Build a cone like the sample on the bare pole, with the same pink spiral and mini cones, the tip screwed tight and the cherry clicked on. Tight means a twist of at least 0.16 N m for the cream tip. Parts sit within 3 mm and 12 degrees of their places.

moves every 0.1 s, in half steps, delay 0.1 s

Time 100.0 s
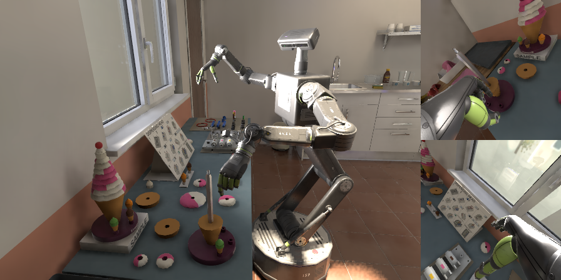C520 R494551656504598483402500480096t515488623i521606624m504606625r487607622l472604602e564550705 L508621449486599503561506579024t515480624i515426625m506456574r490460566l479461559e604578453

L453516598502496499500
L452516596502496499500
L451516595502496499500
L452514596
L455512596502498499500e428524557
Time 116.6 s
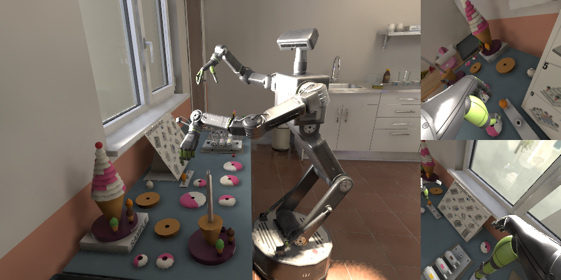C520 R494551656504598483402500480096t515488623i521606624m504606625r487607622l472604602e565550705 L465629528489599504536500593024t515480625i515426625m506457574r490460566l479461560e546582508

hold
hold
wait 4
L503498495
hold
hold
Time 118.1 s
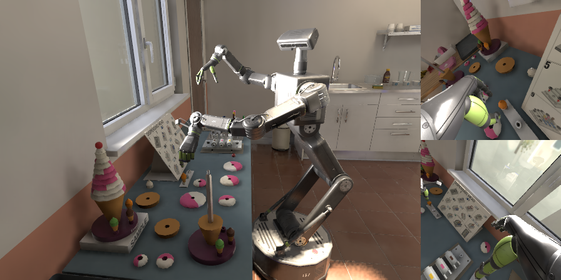C520 R494551656504598483402500480096t515488623i521606624m504606625r487607622l472604602e565550705 L464633526489599505536500593024t515480625i515426625m506457574r490460566l479461560e546583510

L493538488
L498538491
L500536497e501506514
L502526499
L503518497
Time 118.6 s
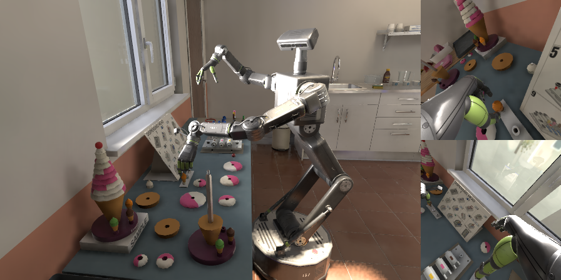C520 R494551656504598483402500480096t515488623i521606624m504606625r487607622l472604602e565550705 L462644524489599505536500593024t515480625i515426625m506457574r490460566l479461560e546585513

L503514497
L502508499
L502504499
hold
L504498499
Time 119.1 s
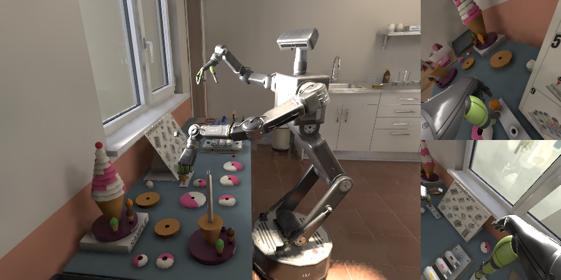C520 R494551656504598483402500480096t515488623i521606624m504606625r487607622l472604602e565550705 L462647524489599505536500593024t515480625i515426625m506457574r490460566l479461560e546586514

hold
hold
Lt500494500i500505500
hold
Lt500494500i500505500
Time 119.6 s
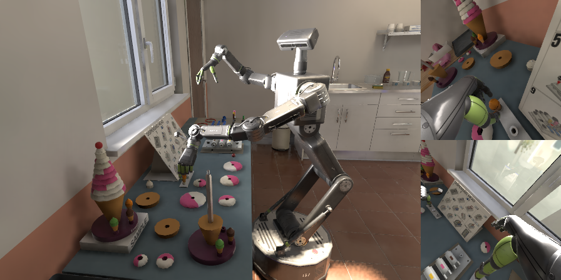C520 R494551656504598483402500480096t515488623i521606624m504606625r487607622l472604602e565550705 L462647524489599505536500593018t515476625i515429625m506457574r490460566l479461560e547586514

Lt500495500i500505500
Lt500495500i500505500
Lt500495500i500505500
Lt500498499i500502499
Lt501494498i501506498m500499499r500500499l500500499
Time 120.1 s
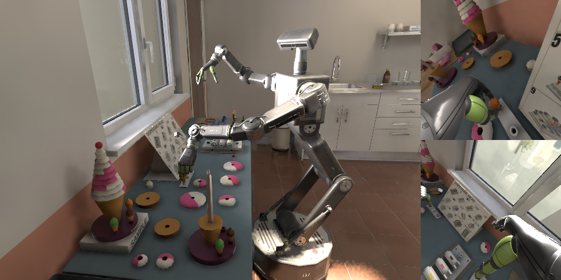C520 R494551656504598483402500480096t515488623i521606624m504606625r487607622l472604602e565550705 L462647524489599505536500593012t515472625i515433626m506457574r490460566l479461560e546586514

Lt501490497i501510497m500500497r500500497l500500497
Lt501489497i501511497
Lm500500497r500500497l501500497
Lm500500497r500500497l501499498
Lm500500497l501499498
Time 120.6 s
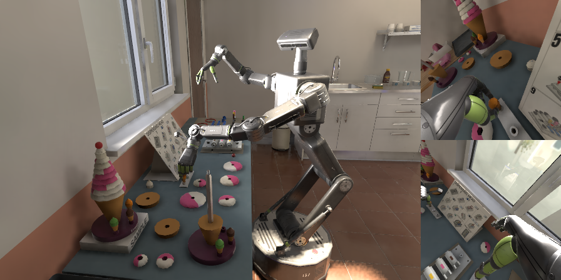C520 R494551656504598483402500480096t515488623i521606624m504606625r487607622l472604602e565550705 L462647524489599505536500593011t515471624i515434625m506457570r490460562l479460556e547586514

Lm500500497r500500497l500500498
hold
L503496497m500500497r500499497l500500498
L503488497
L503480495m500500497r500499498l500499498
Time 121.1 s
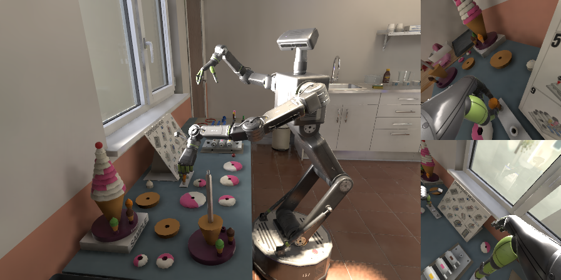C520 R494551656504598483402500480096t515488623i521606624m504606625r487607622l472604602e565550705 L462646524489599505536500593011t515471624i515434625m506457565r490459558l479460553e546586514

L505468488
L511458478
L517458460m500498499r499499499l500499499
L520466442500498500500
L525476423500492500500
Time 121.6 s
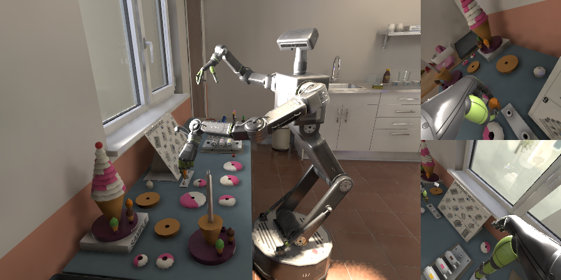C520 R494551656504598483402500480096t515488623i521606624m504606625r487607622l472604602e565550705 L464637518489599504535500594011t515471624i515434625m506455563r490458557l478458551e548585506

L529484412500484500500t500490497r500499499e521492444
L531492405500474500500e519490454
L530496403500466500500
L530502403500464500500
L530504403500464500500
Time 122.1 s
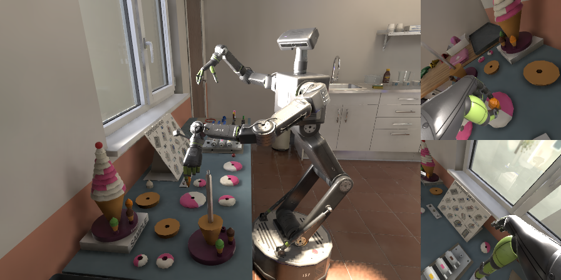C520 R494551656504598483402500480096t515488623i521606624m504606625r487607622l472604602e565550705 L471635493488599502514500599011t514471624i515434625m506455563r490457556l478458551e553583492

L534504402500464500500
L538504404500464500500
L542504409500466500500
L547502410500466500500e516492472
L554498414500464500500e520490468
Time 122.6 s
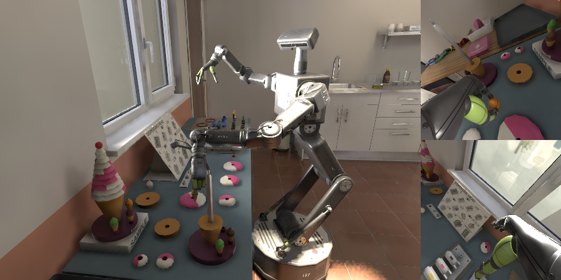C520 R494551656504598483402500480096t515488623i521606624m504606625r487607622l472604602e565550705 L482637464488599497477500597011t514471624i515434625m506455563r490457556l478458551e559583483

L561494419500464500500
L567492424500464500500
L571492429500466500500
L572492436500468500500
L568492444500470500500
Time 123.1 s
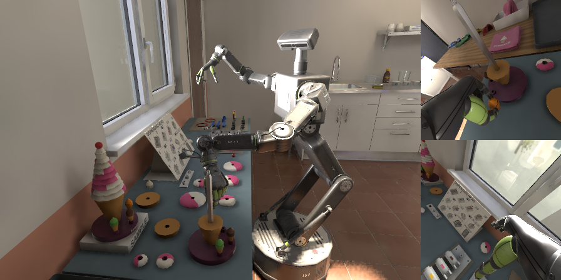C520 R494551656504598483402500480096t515488623i521606624m504606625r487607622l472604602e565550705 L500635443489599493446500584011t514471624i515434625m506455563r490457556l478458551e568582473

L557496456502478499500
L543500467502488499500
L528502480
L514504491
L506502498
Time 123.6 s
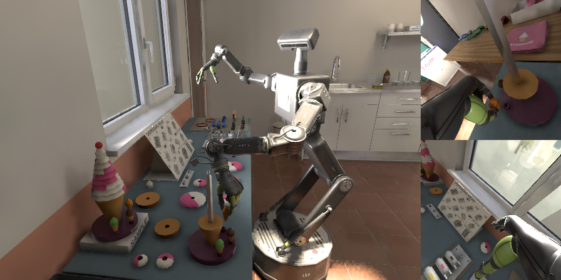C520 R494551656504598483402500480096t515488623i521606624m504606625r487607622l472604602e565550705 L510636435490599493437499578011t514471624i515434625m506455563r490457556l478458551e574582468

L506500501
L504500502
hold
hold
hold
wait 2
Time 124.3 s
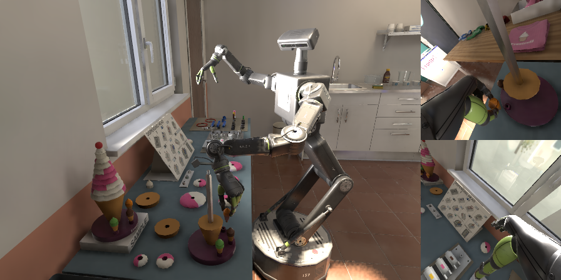C520 R494551656504598483402500480096t515488623i521606624m504606625r487607622l472604602e565550705 L510636435491599493437500578011t514471624i515434625m506455563r490457556l478458551e575583467

hold
L501498502
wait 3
L499498498498500501500
L493500495496500501500
L488504492494500502500
L487506490493500504500
L490506490494500502500
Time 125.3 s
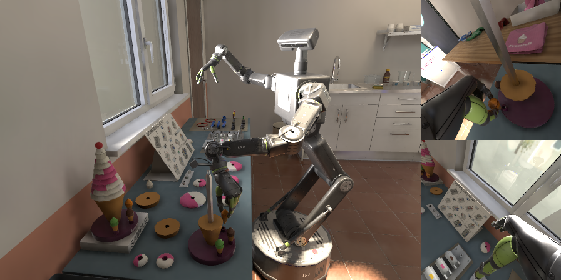C520 R494551656504598483402500480096t515488623i521606624m504606625r487607622l472604602e565550705 L508637434489599490437501578011t514471624i515434625m506455563r490457556l478458551e573583469

L492506494496500501500
L497506497
L500508500
L503510500
L503510500
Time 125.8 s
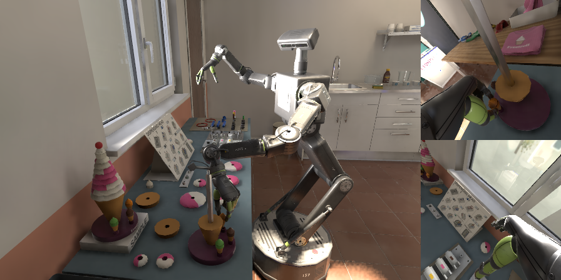C520 R494551656504598483402500480096t515488623i521606624m504606625r487607622l472604602e565550705 L506640433489599487437503578011t514471624i515434625m506455563r490457556l478458551e571584471

L503510500
L503512500
L502514499
L502518499
hold
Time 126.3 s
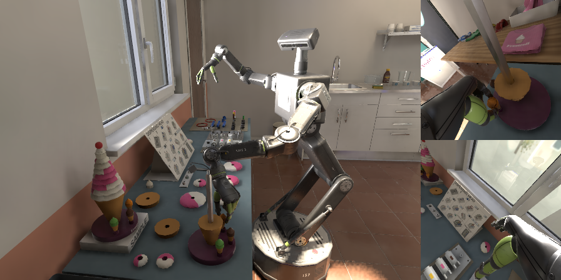C520 R494551656504598483402500480096t515488623i521606624m504606625r487607622l472604602e565550705 L506642433489599487437503578011t515470624i515434625m506455563r490457556l478458551e570584472

L503504500
hold
hold
hold
hold
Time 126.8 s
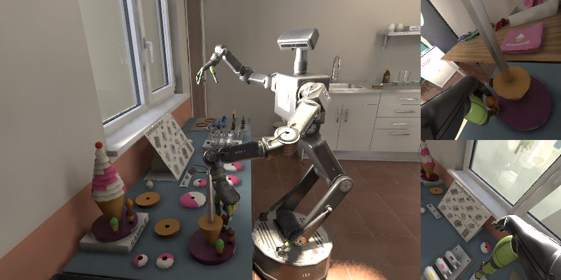C520 R494551656504598483402500480096t515488623i521606624m504606625r487607622l472604602e565550705 L506643433489599487437503578010t514470623i515435625m506455563r490457556l478458551e570585472

L503496500
L503492500499500498500
L503492500496500495500t502491498
L501496502494500492500
L501498502491500489500
L501498502490500488500
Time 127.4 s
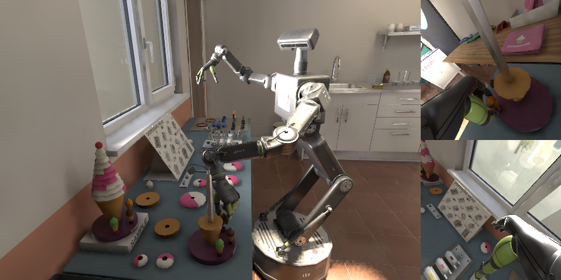C520 R494551656504598483402500480096t515488623i521606624m504606625r487607622l472604602e565550705 L506643432492599485437507578010t515470624i515435625m506455563r490457556l478458551e569585473

L503498503492500491500
L504498502495500494500
hold
L503498500499500498500
hold
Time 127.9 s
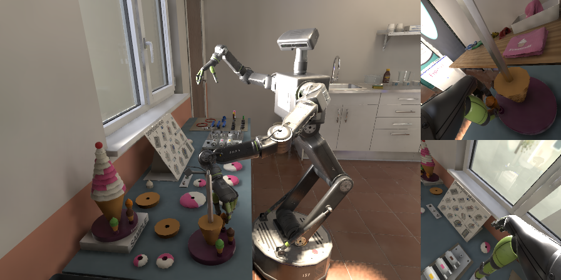C520 R494551656504598483402500480096t515488623i521606624m504606625r487607622l472604602e565550705 L507643433500598479438517577010t515470624i515435625m506455563r490457556l478458551e565585477

hold
hold
hold
L503502500
L503506500
L502506499t500492498i502509498
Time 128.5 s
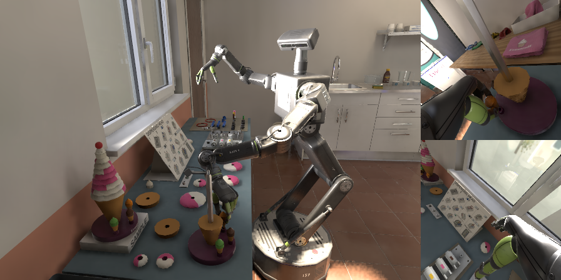C520 R494551656504598483402500480096t515488623i521606624m504606625r487607622l472604602e565550705 L507643433500598478439517577009t516469624i515436624m506455563r490457556l478458551e565585477

L502506499
L503506500
L503508503t500491498
L503496500
L502490499
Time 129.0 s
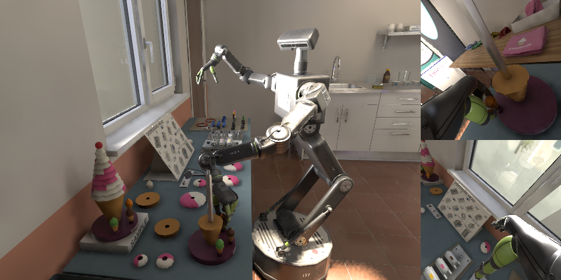C520 R494551656504598483402500480096t515488623i521606624m504606625r487607622l472604602e565550705 L507645433500598478439517577007t515468623i516438625m506455563r490457556l478458551e564585478

hold
hold
hold
hold
L503496500503500500500t502492498i500509498
L503496500507500502500
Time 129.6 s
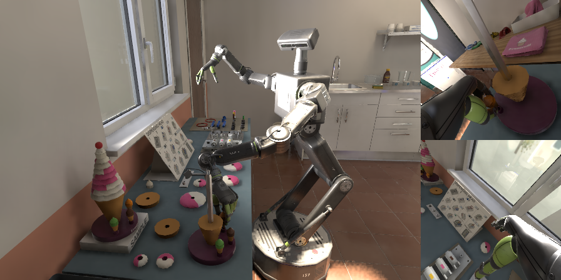C520 R494551656504598483402500480096t515488623i521606624m504606625r487607622l472604602e565550705 L507644432500598479439517577007t514468624i516438625m506455563r490457556l478458551e564585478

L501496502511500504500
L500496500515500506500t501490497i501510497
L502496499514500504500
L502498499513500503500
hold
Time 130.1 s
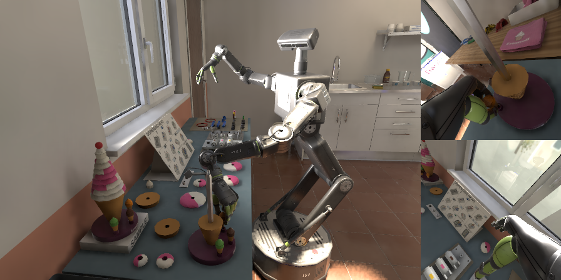C520 R494551656504598483402500480096t515488623i521606624m504606625r487607622l472604602e565550705 L506644433497599490438506578006t515467624i515438625m506455563r490457556l478458551e565584476

L501500502
L503500500501500502500
hold
hold
hold
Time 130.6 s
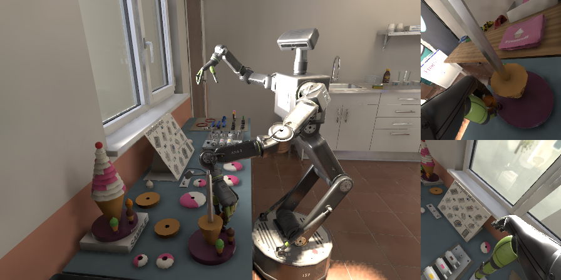C520 R494551656504598483402500480096t515488623i521606624m504606625r487607622l472604602e565550705 L506644433496600492438504578006t515467624i515438625m506455563r490457556l478458551e565584476

hold
L503500500
L504502499
L504504499
L504504499
L503504500
L503502500
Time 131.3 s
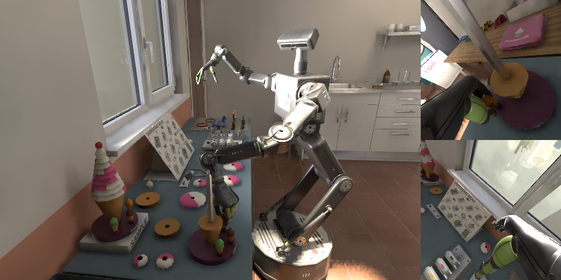C520 R494551656504598483402500480096t515488623i521606624m504606625r487607622l472604602e565550705 L506646432496600492438504578006t515467624i515438625m506455563r490457556l478458551e566584476

L503502500
hold
hold
hold
L503500500
hold
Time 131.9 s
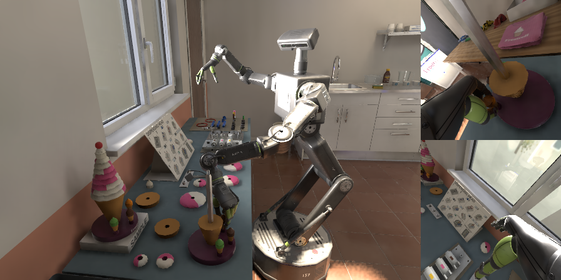C520 R494551656504598483402500480096t515488623i521606624m504606625r487607622l472604602e565550705 L506647432496600492438504578006t515467624i515438625m506455563r490457556l478458551e565585477

L504500502
L504502502
L503504500
L503504500
L503504500
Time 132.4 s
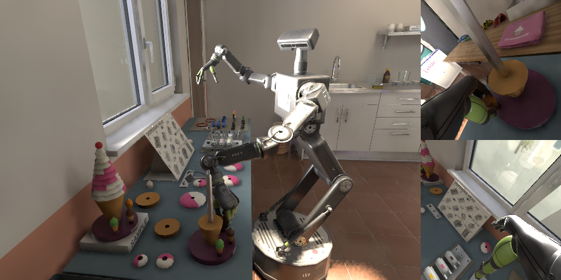C520 R494551656504598483402500480096t515488623i521606624m504606625r487607622l472604602e565550705 L507648432496600492438504578006t515467624i515438625m506455563r490457556l478458551e565585477

L503504500
L501502502
L501500502
L503500500t500491498
hold
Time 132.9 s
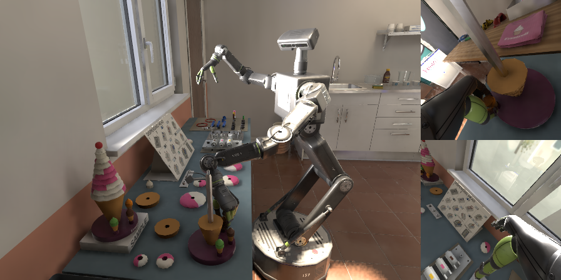C520 R494551656504598483402500480096t515488623i521606624m504606625r487607622l472604602e565550705 L506649432496600492438504578006t515467624i515438625m506455563r490457556l478458551e565585477

hold
Lt500495499i501505499
Lt500500499i500500501
Lt500502500i500498500
L503500500t500504500i500496500
Lt500511500i500489499m500500502r500501502l500501501
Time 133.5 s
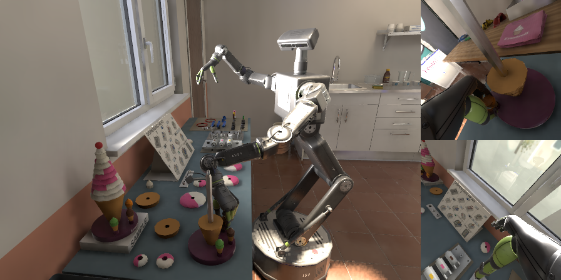C520 R494551656504598483402500480096t515488623i521606624m504606625r487607622l472604602e565550705 L506649432496600492438504578008t515469624i515436626m506455563r490457556l478458551e565585477

Lt500512500i500489500m500502507r500502506l500500503
Lm500501506r500501505l500501504
Lm500500506r500501503l501503504
Li500499500m500500505r500500502l501502505
Lm500501504r500500502
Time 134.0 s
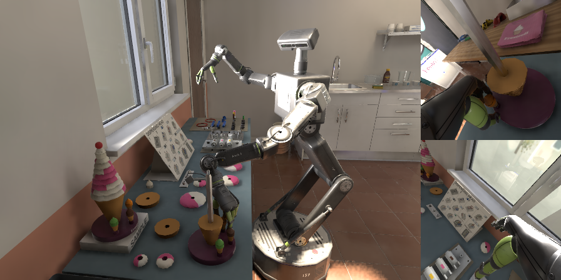C520 R494551656504598483402500480096t515488623i521606624m504606625r487607622l472604602e565550705 L507649432496600492438504578026t515481624i515425625m506456570r490459561l478461556e565585478

Lt500501500m500501503r500500502
Lr500500502l500500502
L503496500r500500502
L503494500r500500502
L503490500
